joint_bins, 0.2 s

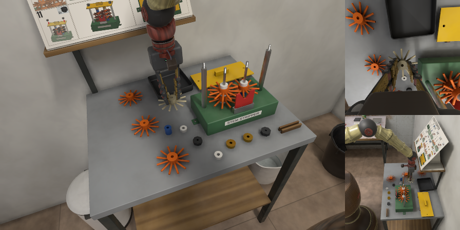R joints -16 39 25 74 0 43 12, 681 183 84, 0 0 -100, 7 -100 0, 29. Torso joints 255. Base. Camera 125 263 545, 70 -9 -71, -24 -97 -11

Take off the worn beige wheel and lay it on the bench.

128 137 130 124 128 121 128 39 128 128 128 128
